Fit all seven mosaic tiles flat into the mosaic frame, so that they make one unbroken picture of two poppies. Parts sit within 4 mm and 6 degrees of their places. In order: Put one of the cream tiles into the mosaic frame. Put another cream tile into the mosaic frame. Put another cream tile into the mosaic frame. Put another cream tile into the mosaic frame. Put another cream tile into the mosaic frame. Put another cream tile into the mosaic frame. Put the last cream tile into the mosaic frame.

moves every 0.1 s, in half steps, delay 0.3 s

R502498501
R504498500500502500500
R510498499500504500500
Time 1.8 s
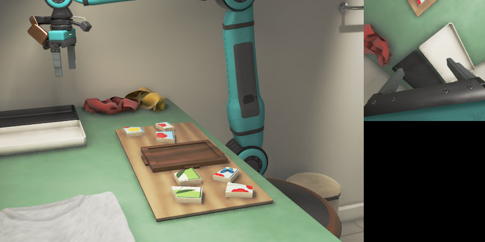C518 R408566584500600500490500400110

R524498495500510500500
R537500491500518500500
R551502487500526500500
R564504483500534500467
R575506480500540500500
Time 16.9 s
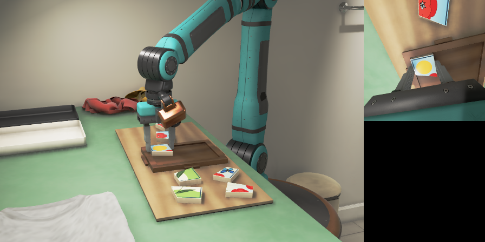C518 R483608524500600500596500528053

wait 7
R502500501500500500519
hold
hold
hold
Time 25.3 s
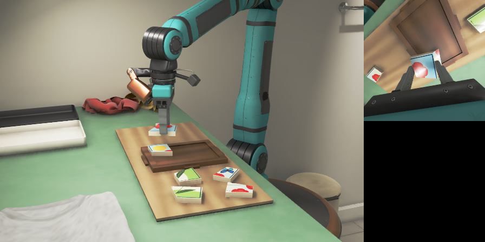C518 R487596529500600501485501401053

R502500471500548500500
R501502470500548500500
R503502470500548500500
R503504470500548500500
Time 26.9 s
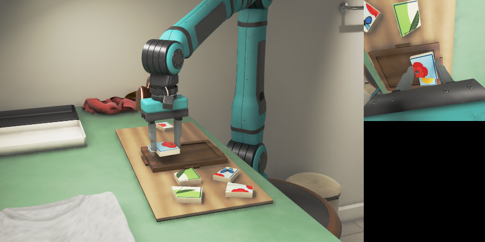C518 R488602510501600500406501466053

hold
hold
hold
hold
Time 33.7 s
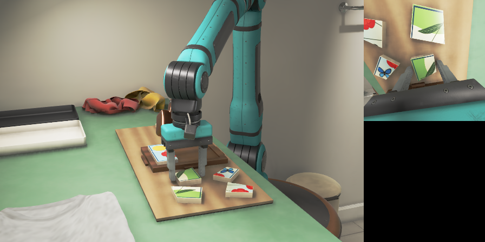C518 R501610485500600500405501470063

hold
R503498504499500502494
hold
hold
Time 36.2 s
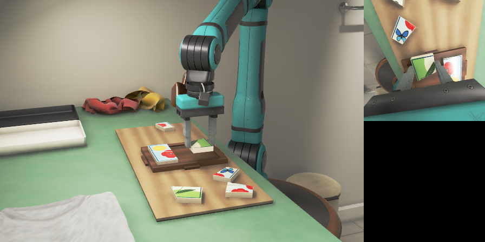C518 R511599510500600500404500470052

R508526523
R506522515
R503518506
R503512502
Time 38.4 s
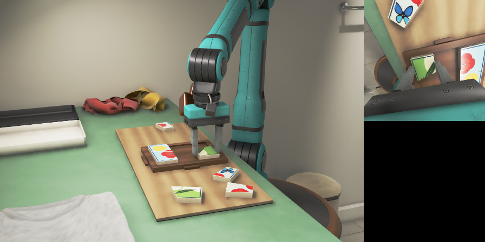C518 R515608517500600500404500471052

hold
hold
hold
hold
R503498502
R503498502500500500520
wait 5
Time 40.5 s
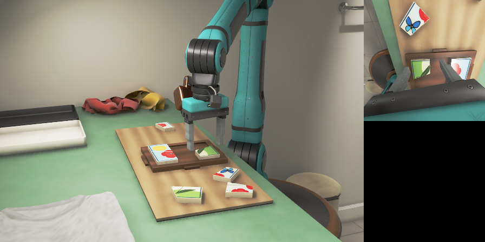C518 R513600508500600501414501450075

R478490408498452499500
R478496408500452500500
R477500409500452500500
R476506411499452502500
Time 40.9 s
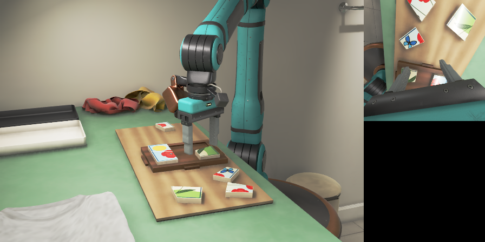C518 R509597493500600500431500427075

R475514413497452501500
R478524417497452501500
R481532423498454499500
R484540434500458500500
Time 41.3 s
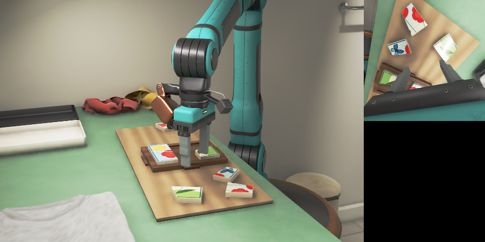C518 R505598477500600501455500411075

R486542451500464500500
R491542467499470502500
R495534484497478501500
R501526494497486501500
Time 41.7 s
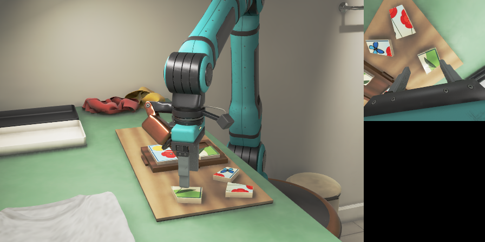C518 R502605465500600501480501402075

R501514498498492499500
R502504501500496500500
hold
hold
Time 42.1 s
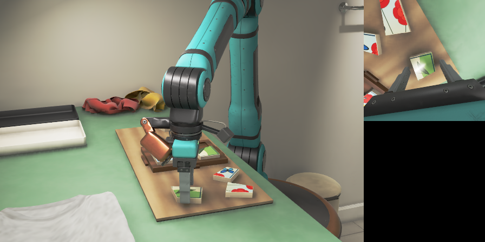C518 R501610462500600500490500400075

hold
R502498501
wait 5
R503498504500500500494
R503498506
R503496506500500500494
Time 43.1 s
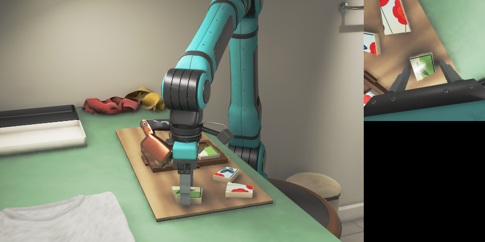C518 R501610462500600500491500400075

R503496504500500500494
R502498501500500500494
R502498501500500500494
R502498501500500500494
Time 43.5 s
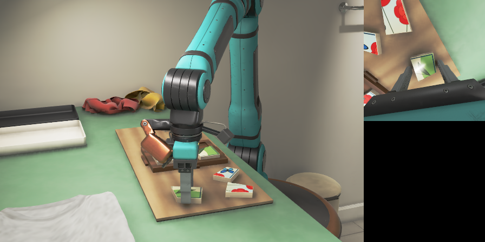C518 R501610463500600500491500400063

R502496501500500500494
R502498501499500502494
hold
hold
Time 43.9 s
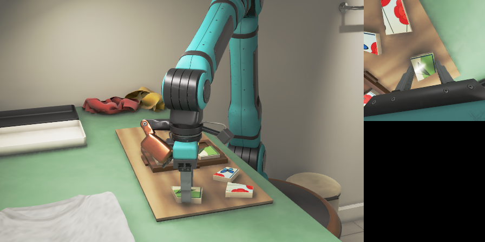C518 R501610463500600500491500400053

R503498502500500500494
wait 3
R501492503500498500500
R501488503500494500500
R501476507500486500500
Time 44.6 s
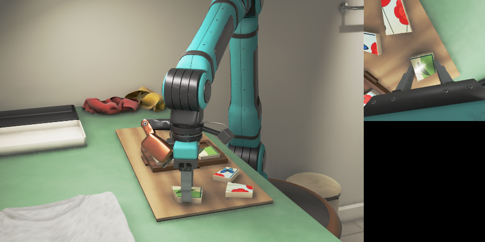C518 R501610463500600500491500400052

R503468511500478500500
R506458522500470500500
R508454530500462500500
R511454543498458499500
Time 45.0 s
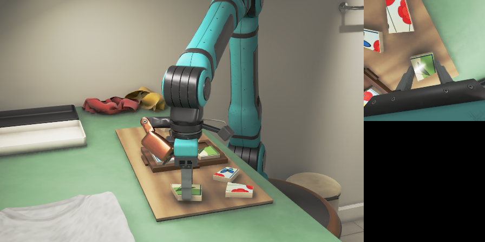C518 R501607464500600500498500400052

R509458553500454500500
R510464560500452500500
R509470562500450500500
R511474566500450500500
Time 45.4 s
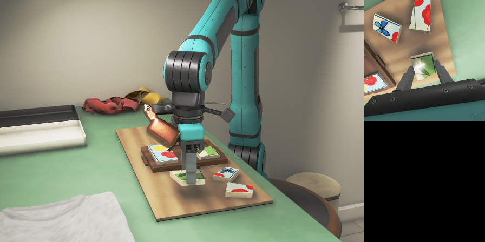C518 R502600470500600500521500402052

R512476569500452500500
R511480570500452500500
R509484569500452500500
R510488568500450500500
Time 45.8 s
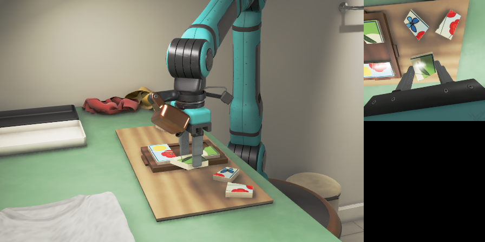C518 R504596481500600500549500413052

R511490566500450500500
R513494567500450500500
R513496567500452500500
R514498570500452500500
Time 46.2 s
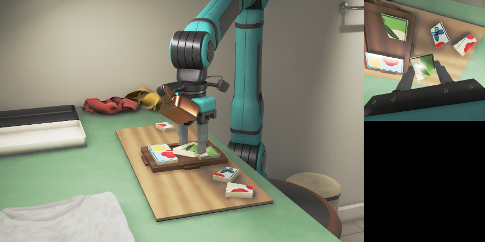C518 R505594492500600500572500431052

R513498571500452500500
R513500571500450500500
R511504570500450500500
R511506570500450500500
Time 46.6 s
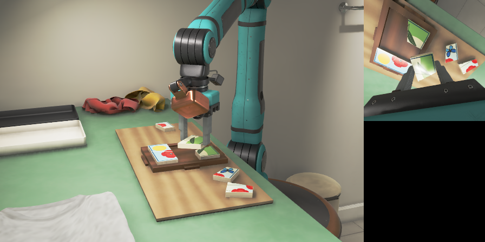C518 R507594504501600500589499455052

R511508570502452501500
R509510569502452501500
R508512567500452500500
R509516562500454500500
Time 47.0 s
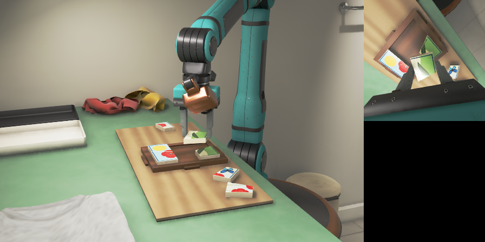C518 R508595516501600500599499483052

R510518556500456500500
R507522545500462500500
R506522533500468500500
R504520521500478500500
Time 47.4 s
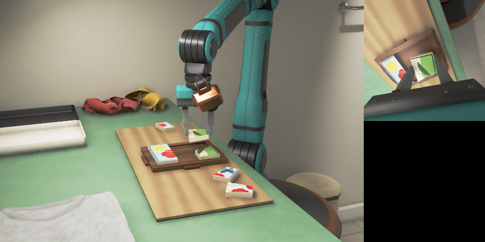C518 R510598526500600500599500511052

R505514512502486501500
R502508505500492500500
hold
R502498501
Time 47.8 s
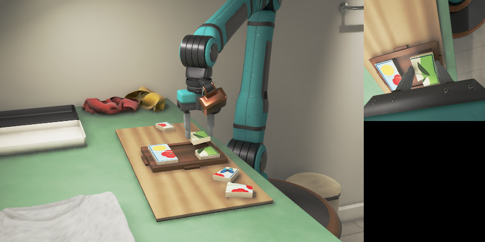C518 R510602531501600500596499526052

hold
hold
hold
hold
hold
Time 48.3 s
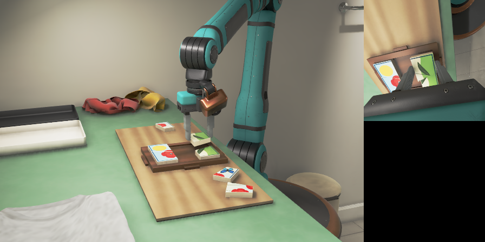C518 R510603531501600500596499528052

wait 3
R503500499
R501504498
R501506498
R500508500
R500510500
R500512500
R500512500
R502512501
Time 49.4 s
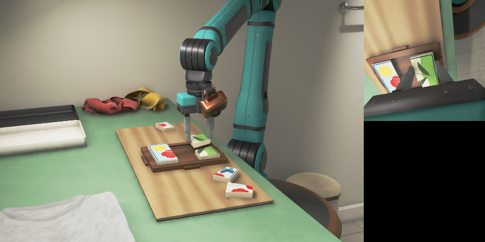C518 R510604531501600500596499528052

R502510501
R504510500
R506508501
hold
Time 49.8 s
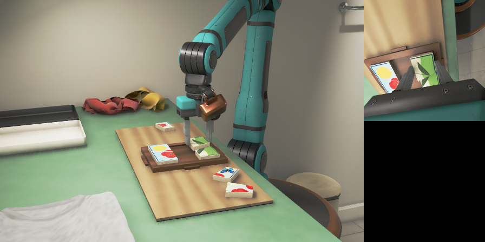C518 R510606531501600500596499528052

R505500503499500502500
hold
R503498502
hold
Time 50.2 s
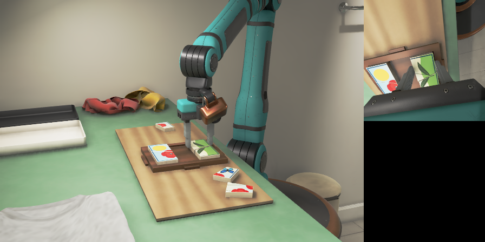C518 R510608531501600500596499528052

hold
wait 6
R503498502500500500520
hold
hold
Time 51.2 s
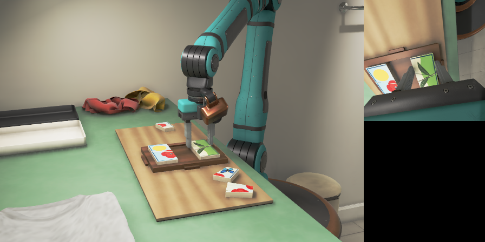C518 R510608531500600500596500528052

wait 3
R503494499500502500500
R502488501500506500500
R499478506500514500500
R495470513500520500507
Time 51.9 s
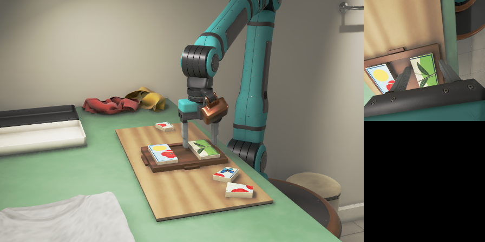C518 R511608531500600500596500528072

R490464526500528500500
R483462539502536501500
R476464551502542501500
R470468557502544501500
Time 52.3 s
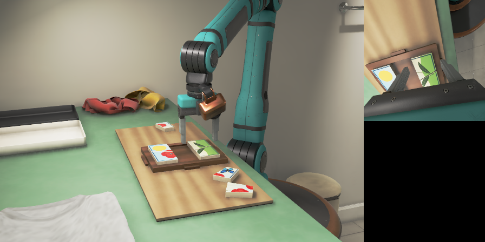C518 R510604533500600500598500518079

R470474561500546500500
R468480565500546500500
R467484566502546501500
R466488568501546503500
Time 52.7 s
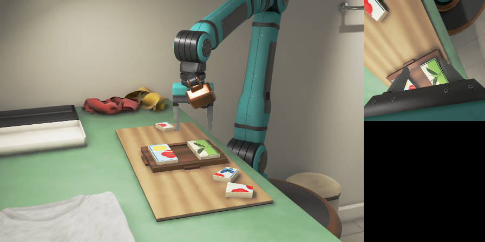C518 R505598542501600500600499492079

R467492566502546501500
R467496566502548501500
R467500566502548501500
R467506566502546501500
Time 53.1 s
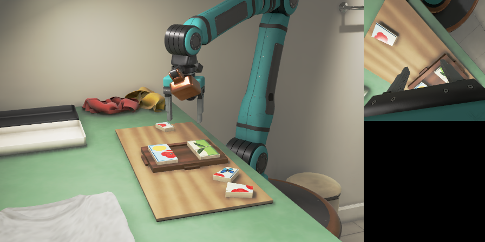C518 R499596554501600499594499465079

R469510567501546503500
R470516566502546501500
R470522566502546501500
R470530561502546501500
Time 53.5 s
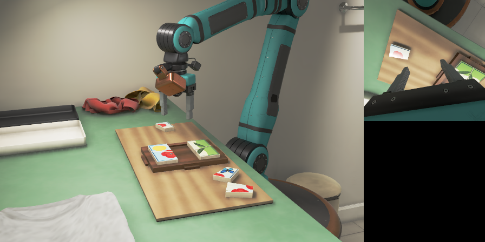C518 R493597565501600499580499440079

R471536555502544501500
R476540546502542501500
R482542531502536501500
R489540519502530501500
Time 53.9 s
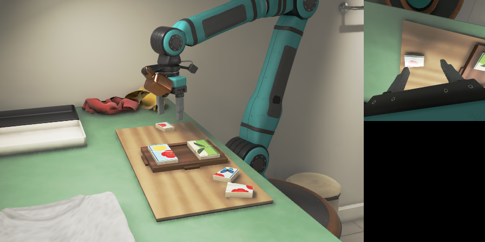C518 R488602576501600499561499421079

R495532509502520501500
R500520504502514501500
R501510503
hold
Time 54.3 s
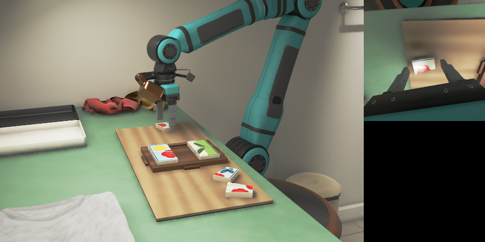C518 R485609580501600500545499411079

hold
hold
hold
hold
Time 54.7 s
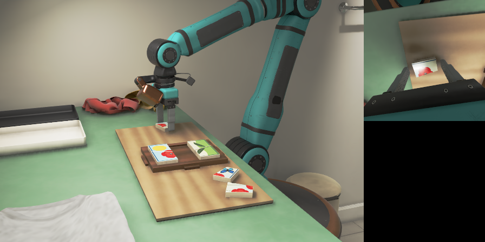C518 R485610580500600500542500409079

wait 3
R500498496499500502494
R498498495
R498498495500500500494
hold
R501498498500500500494
hold
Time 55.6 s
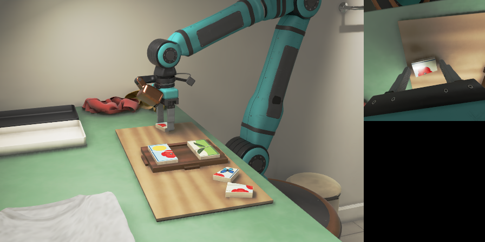C518 R485610580500600500542500409067

R503498499500500500494
hold
R502498501500500500494
hold
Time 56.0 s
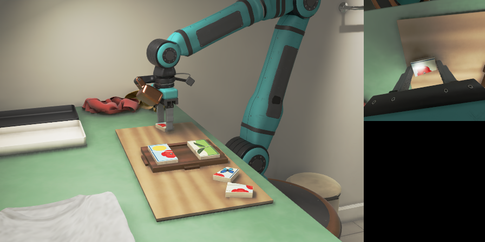C518 R485610579500600500542500409057

hold
hold
hold
R501496498500498500500
R501492498500496500500
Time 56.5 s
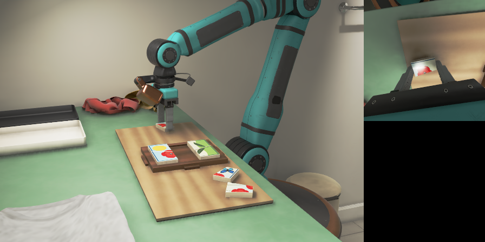C518 R485610580500600500542500409057

R502484497500490500500
R503476495500484500500
R504468489500478500500
R505464480500474500500
R508462470500468500500
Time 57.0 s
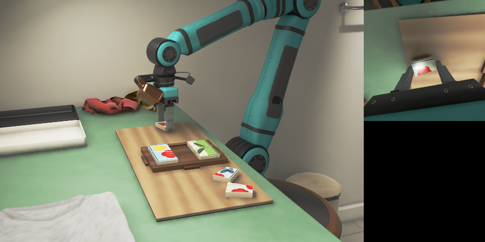C518 R485608579500600500546500411057

R509462459500462500500
R512466450500458500500
R516472443500456500500
R516476438498454499500
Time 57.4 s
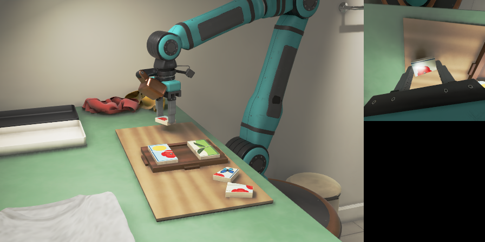C518 R486602575500600500562500421057

R517480436498452499500
R517484434498452499500
R518488432498454499500
R517490434498454499500
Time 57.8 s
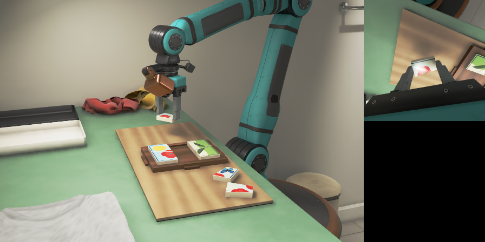C518 R488598565500600500581500441057

R517494434498454499500
R517496434500454500500
R517498434500454500500
R516504435500454500500
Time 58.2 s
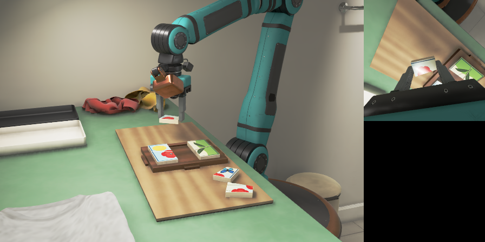C518 R491596553500600500594500465057

R514508434498454499500
R515512437498454499500
R515516440498456499500
R514518451500460500500
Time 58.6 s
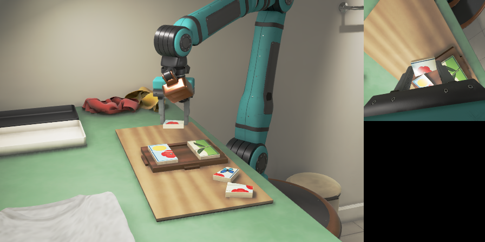C518 R493597542500600500600500492057

R511520460500466500500
R508522473500472500500
R507520483498478499500
R506518490498484499500
